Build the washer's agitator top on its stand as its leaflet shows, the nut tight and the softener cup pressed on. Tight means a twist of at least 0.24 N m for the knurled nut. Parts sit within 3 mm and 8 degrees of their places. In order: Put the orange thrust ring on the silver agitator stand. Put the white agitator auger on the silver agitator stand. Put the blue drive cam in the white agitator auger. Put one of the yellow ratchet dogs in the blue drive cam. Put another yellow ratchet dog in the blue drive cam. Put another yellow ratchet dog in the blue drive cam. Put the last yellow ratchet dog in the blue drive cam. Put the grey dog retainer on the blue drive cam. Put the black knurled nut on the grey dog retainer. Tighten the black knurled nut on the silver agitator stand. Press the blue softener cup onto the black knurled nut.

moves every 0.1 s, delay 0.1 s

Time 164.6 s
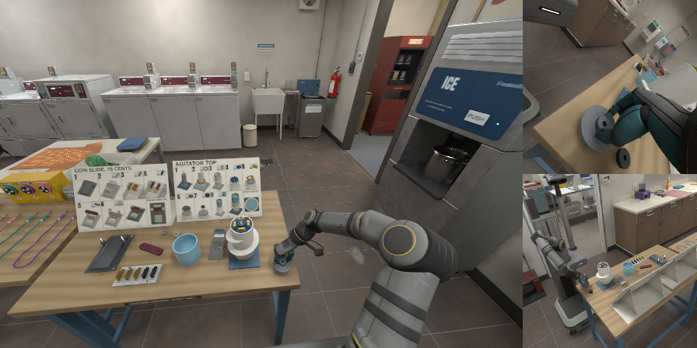C534 R519667352501600499401501486011t513522604i514555605m505536554e566574301

R488434506500505500500m500501499
R482433508500506500500
R476435510500507500500
R471436511500508501500
R466438512499509501500
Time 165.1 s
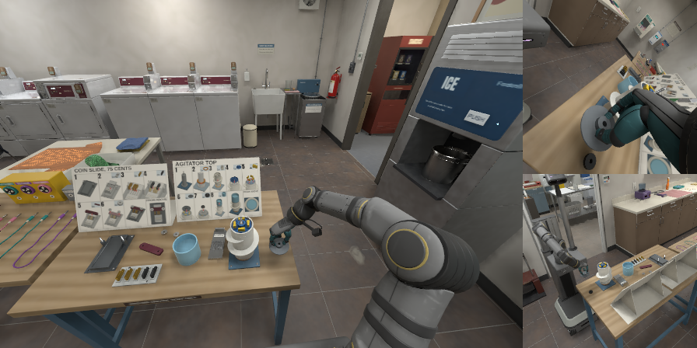C534 R513642355501600499400501493012t513522604i514555605m505537553e559563292

R462439514499510501500
R456443517499511500500
R451449519500512500500
R447458520500513500500
R446468520500513501500
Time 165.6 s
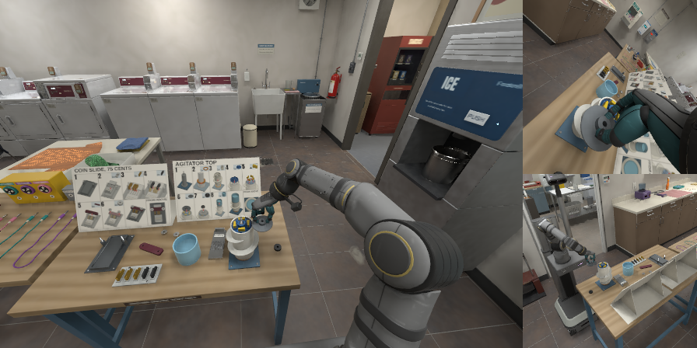C534 R497620361501600498400501507012t513522604i514555605m505537553e550559290

R452485518500513501500
R462501515500512501500
R476512510501509500500
R487516505
R495513502
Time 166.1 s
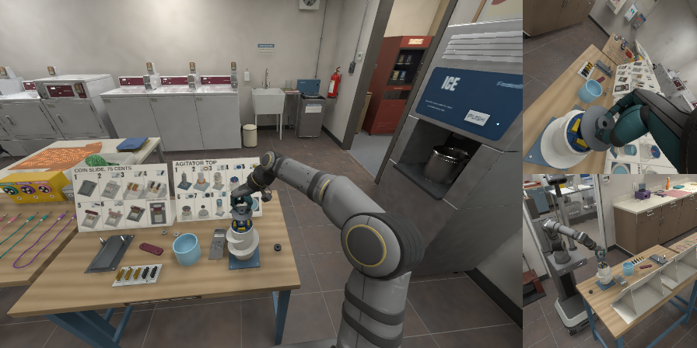C534 R481616366501600498403501523012t513522604i514555605m505537553e543560296

Rt502511497m500501499
hold
hold
hold
hold
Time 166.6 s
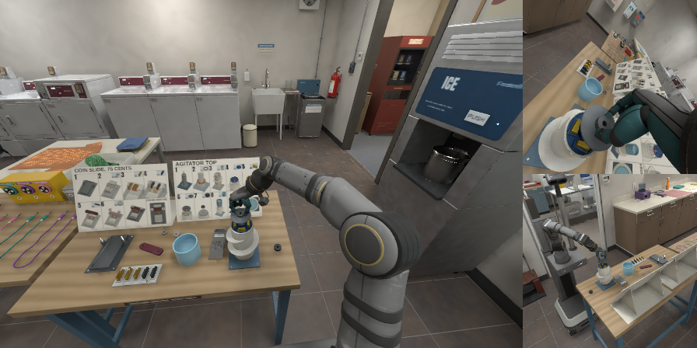C534 R481619367501600498403501524012t514522604i514555605m505538552e543561296

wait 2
R501500500500500501500
R502500500
R502502499500500502500
R502503499500500502500
R502505500
R501506500
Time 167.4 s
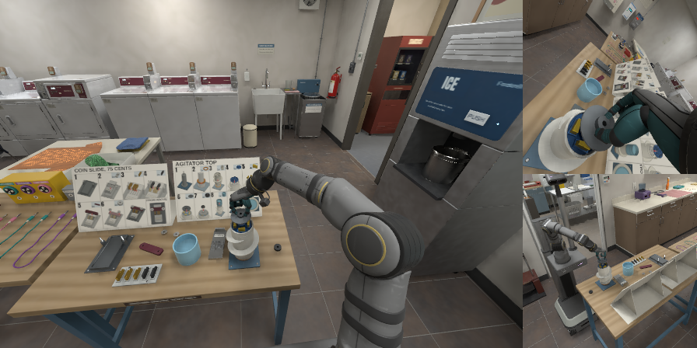C534 R481619366499600499403499524012t514522604i514555605m505538552e544561296

R501507500
R500507500
R501507500
R501507501
R501508501
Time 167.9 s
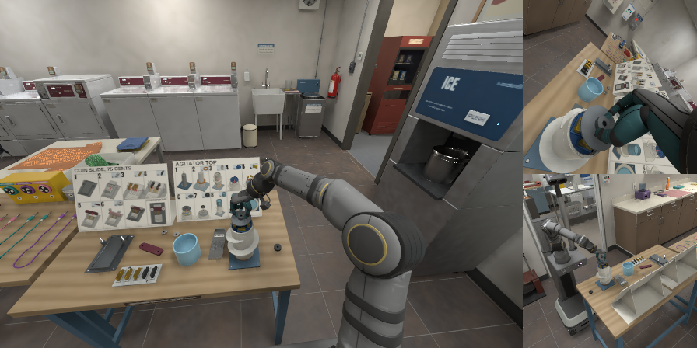C534 R481622366498600499403499524012t514522604i514555605m505538552e544561296

R500507501
R500507500
R500507500
R501507500
R501507501
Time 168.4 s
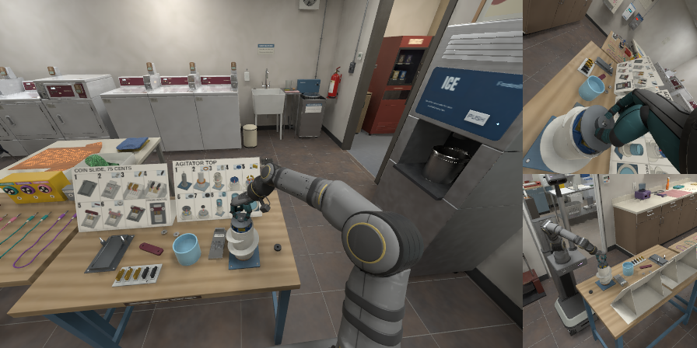C534 R481625366498600499403499524012t514522604i514555605m505538552e545562297

R501507501
R501507500
R500506500
hold
hold
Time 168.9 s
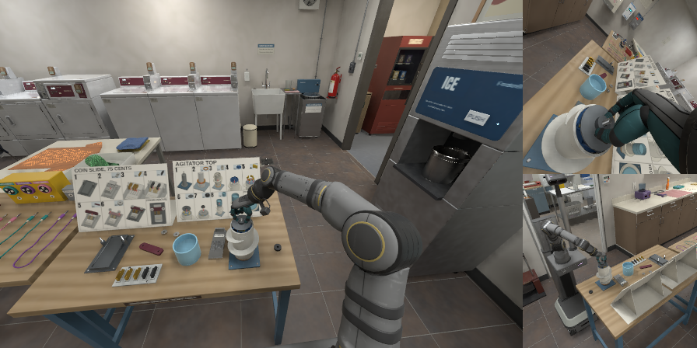C534 R481628367498600499403499524012t514522604i514555605m505538552e545562298

R500500501
hold
hold
R501500500
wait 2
Rt500508498i501491497
Rt500503499i500497499
Rt500499500i500501500
Rt500499500i500501500
Rt500498500i500502500
Rt500497500i500502500
Rt500494500i500507500m500499501
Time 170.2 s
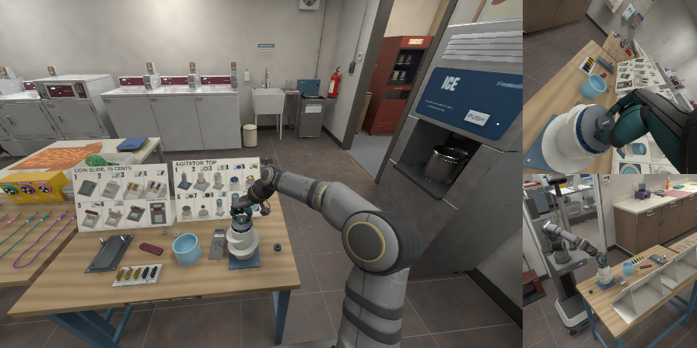C534 R481628367498600499403499524015t514520604i513557605m505538552e545562298

Rt499487500i500514500m500499505
Rt499486500i500514499m500498506
Rt499487500i500507500m500499506
Rt499493500i500501500m500500505
Rt499501500i499498500m500500504
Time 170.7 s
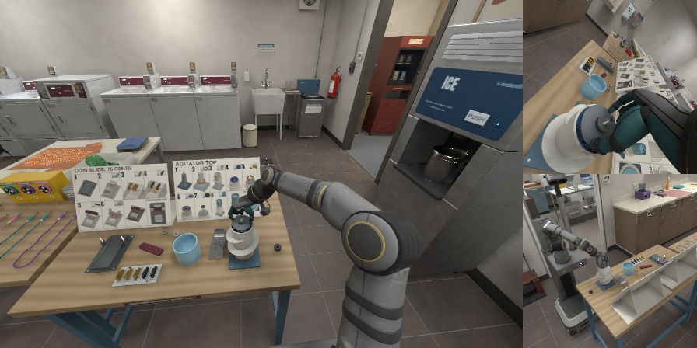C534 R481628367498600499403499524036t513505604i513571605m505536559e545562298

R500498501t500505500
R500494501
R500488501
R501480501
R502474500500501500500
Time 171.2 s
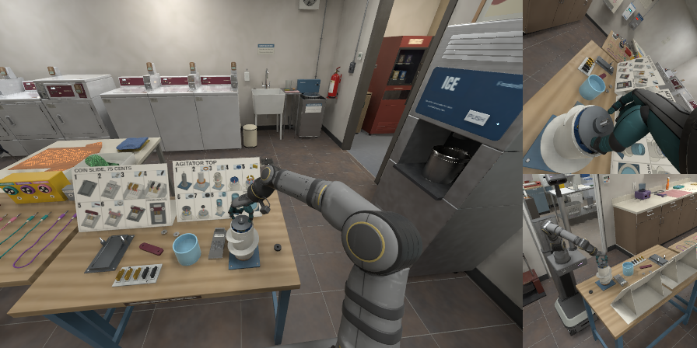C534 R481626367498600499403499524032t513508604i512569605m505536562e545562298

R505467501500504500500
R511466502500508500500
R526479505500514500500
R541499507500519500500
R551522509500521499500
